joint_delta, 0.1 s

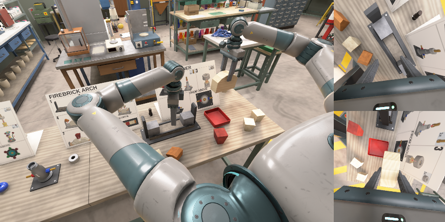R joints 94 46 -78 94 -86 103 -39, 634 -298 235, 0 1 -100, 100 -3 0, 54. L joints 89 27 -86 109 90 -93 -36, 553 72 141, 1 -1 -100, 88 -47 1, 80. Torso joints 729. Base. Camera 51 313 693, 68 -28 -68, -41 -91 -4

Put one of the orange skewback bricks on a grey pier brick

R535441474522536478591490 L495583501567506499359500 T499 B500500500
